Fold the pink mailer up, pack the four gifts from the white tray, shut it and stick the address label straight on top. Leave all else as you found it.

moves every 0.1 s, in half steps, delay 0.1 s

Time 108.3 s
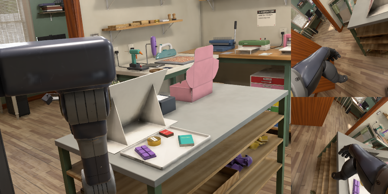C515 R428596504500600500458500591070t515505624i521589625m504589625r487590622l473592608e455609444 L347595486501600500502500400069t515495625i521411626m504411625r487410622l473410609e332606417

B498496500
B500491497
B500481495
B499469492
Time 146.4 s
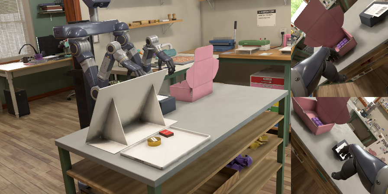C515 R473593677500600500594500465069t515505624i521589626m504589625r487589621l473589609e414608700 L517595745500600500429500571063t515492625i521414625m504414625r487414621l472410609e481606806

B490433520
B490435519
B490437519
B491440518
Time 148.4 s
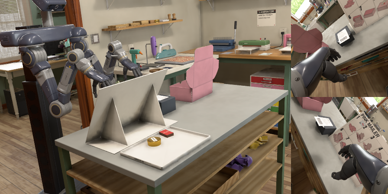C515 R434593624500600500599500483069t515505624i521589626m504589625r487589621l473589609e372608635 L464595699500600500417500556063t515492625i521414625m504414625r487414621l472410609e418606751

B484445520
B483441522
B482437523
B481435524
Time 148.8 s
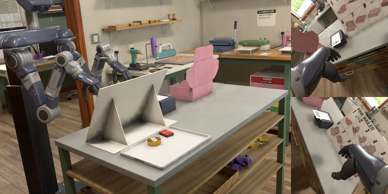C515 R423593610500600500599500489069t515505624i521589626m504589625r487589621l473589609e361608616 L449595686500600500414500551063t515492625i521414625m504414625r487414621l472410609e400606736

B481434525
B481434525
B482435524
B482437523
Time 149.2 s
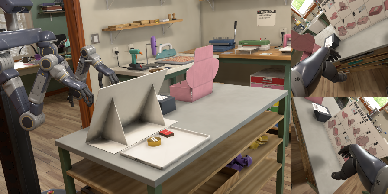C515 R411593591500600500600500497069t515505624i521589626m504589625r487589621l473589609e349608593 L431595670500600500410500544063t515492625i521414625m504414625r487414621l472410609e378606715

B483439523
B484443521
B485448519
B486453518
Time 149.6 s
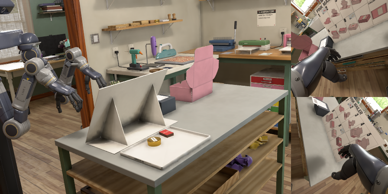C515 R402593573500600500600500504069t515505624i521589626m504589625r487589621l473589609e340608571 L417595653500600500407500537063t515492625i521414625m504414625r487414621l472410609e361606695

B487459516
B489465513
B492472510
B494480507
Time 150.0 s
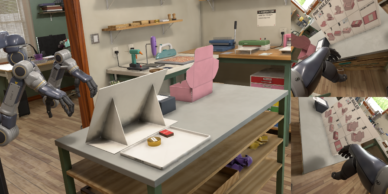C515 R396593560500600500600500509069t515505624i521589626m504589625r487589621l473589609e334608556 L407595641500600500406500533063t515492625i521414625m504414625r487414621l472410609e349606680

B496488505
hold
B500496503
B500491506
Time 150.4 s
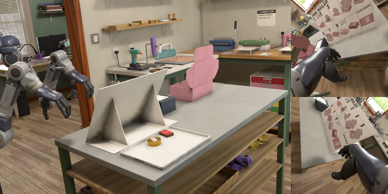C515 R395593556500600500599500511069t515505624i521589626m504589625r487589621l473589609e333608551 L404595637500600500405500531063t515492625i521414625m504414625r487414621l472410609e345606675

B500484512
B500477517
B500470522
R498500496 B500465526
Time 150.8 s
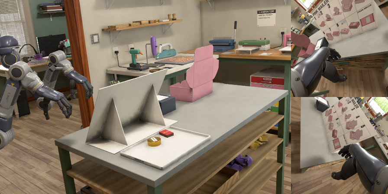C515 R396593555500600500599500514069t515505624i521589626m504589625r487589621l473589609e334608546 L402595636500600499404500528063t515492625i521414625m504414625r487414621l472410609e342606671

B500460530
B501455534
B501450538
B501445542
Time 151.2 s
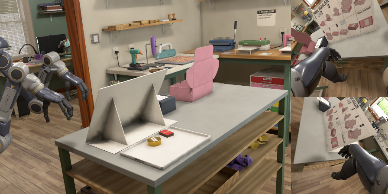C515 R399593547500600500597500523069t515505624i521589626m504589625r487589621l473589609e338608533 L398595628500600500402500519063t515492625i521414625m504414625r487414621l472410609e335606658

B502441545
B502438547
B502435549
B502433551
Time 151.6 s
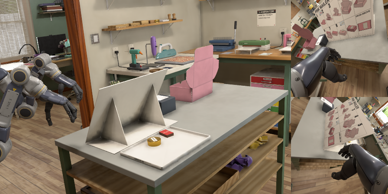C515 R405593537500600500593500536069t515505624i521589626m504589625r487589621l473589609e347608514 L393595617500600500400500505063t515492625i521414625m504414625r487414621l472410609e326606638

B502431552
B502430552
B502430553
B502430553
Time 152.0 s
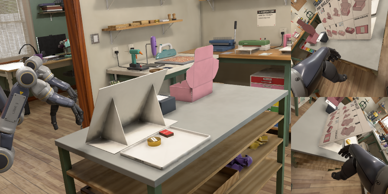C515 R414593526500600500586500551069t515505624i521589626m504589625r487589621l473589609e360608494 L389595603500600500401500489063t515492625i521414625m504414625r487414621l472410609e320606613

B502431552
B502433551
B502435549
B502437547
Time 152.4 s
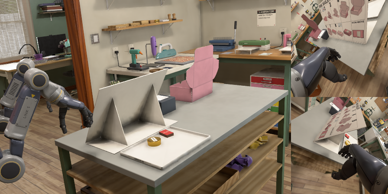C515 R425593517500600500577500564069t515505624i521589626m504589625r487589621l473589609e376608477 L387595588500600500404500473063t515492625i521414625m504414625r487414621l472410609e317606587

B502441545
B501445542
B501449538
B501454535
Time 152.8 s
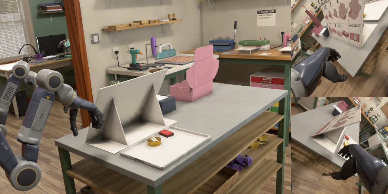C515 R435593510500600500567500574069t515505624i521589626m504589625r487589621l473589609e393608464 L388595576500600500408500460063t515492625i521414625m504414625r487414621l472410609e319606565

B501459531
B500465527
B500471522
B500477517
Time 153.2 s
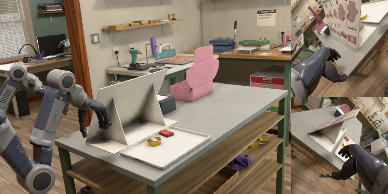C515 R443593506500600500559500581069t515505624i521589626m504589625r487589621l473589609e405608456 L390595567500600500413500451063t515492625i521414625m504414625r487414621l472410609e322606550

B500483513
B500489508
hold
B500496502
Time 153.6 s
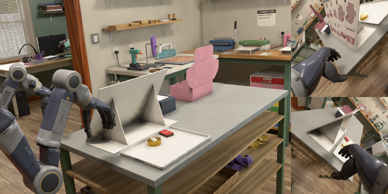C515 R446593505500600500556500583069t515505624i521589626m504589625r487589621l473589609e411608454 L390595564500600500415500447063t515492625i521414625m504414625r487414621l472410609e323606543

B499490506
B499482510
B500475513
B500469517
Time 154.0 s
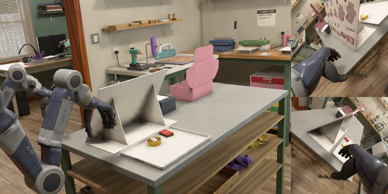C515 R447593505500600500554500584069t515505624i521589626m504589625r487589621l473589609e414608452 L390596562501600499416500446063t515492625i521414625m504414625r487414621l472410609e325606540

B500462521
B500456524
B500451526
B500447529
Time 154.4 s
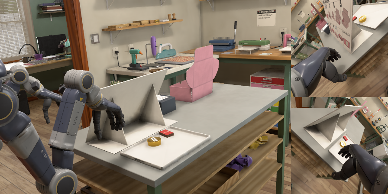C515 R456593499500600500549500587069t515505624i521589626m504589625r487589621l473589609e426608445 L396595553500600500420500441063t515492625i521414625m504414625r487414621l472410609e331606527

B500442532
B500438534
B501435535
B501433537
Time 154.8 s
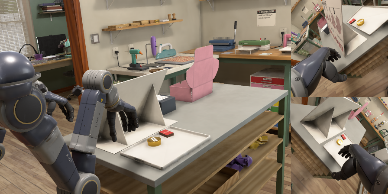C515 R470593493500600500540500592069t515505624i521589626m504589625r487589621l473589609e445608435 L404595540500600500426500433063t515492625i521414625m504414625r487414621l472410609e343606508

B501432538
B500431538
B500430538
B501431537
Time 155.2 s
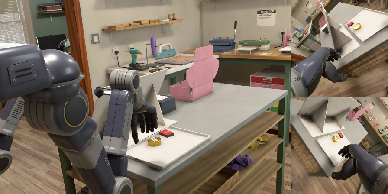C515 R487593487500600500529500596069t515505624i521589626m504589625r487589621l473589609e468608427 L416595526500600500434500425063t515492625i521414625m504414625r487414621l472410609e358606487

B501433536
B501435536
B500438534
B500442532
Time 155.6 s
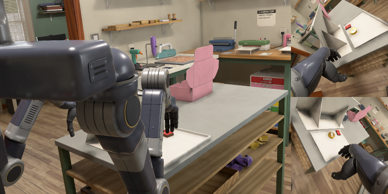C515 R504593482500600500518500598069t515505624i521589626m504589625r487589621l473589609e493608421 L430595514500600500443500418063t515492625i521414625m504414625r487414621l472410609e377606468

B500446530
B500450527
B500456524
B500462521
